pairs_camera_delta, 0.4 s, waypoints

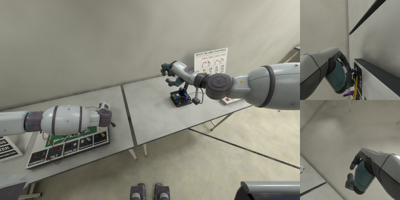R 82 -123 547, -49 5 87, -50 -84 -23, 6, tips 24 39 133, 26 77 135, 9 54 93. L -412 77 807, -78 22 58, -20 80 -57, 0, tips 23 -44 133, 28 -69 135, 9 -56 78. Base. Head 0 51. Camera 741, 0 -63 -78

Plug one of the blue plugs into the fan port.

R: position x=+0 y=+0 z=+0 grip=+1 thumb thumb_x=+0 thumb_y=+0 thumb_z=+0 index index_x=+0 index_y=+0 index_z=+0 middle middle_x=+0 middle_y=+0 middle_z=+0 | L: position x=+5 y=+1 z=-2 rotation rx=+0.0 ry=-0.1 rz=+0.1 thumb thumb_x=+3 thumb_y=-9 thumb_z=-4 index index_x=+1 index_y=+9 index_z=-4 middle middle_x=+0 middle_y=+0 middle_z=+0 | base forward=+0 left=+0 turn_left=+0.0 | head pan=-0.1 tilt=-0.2
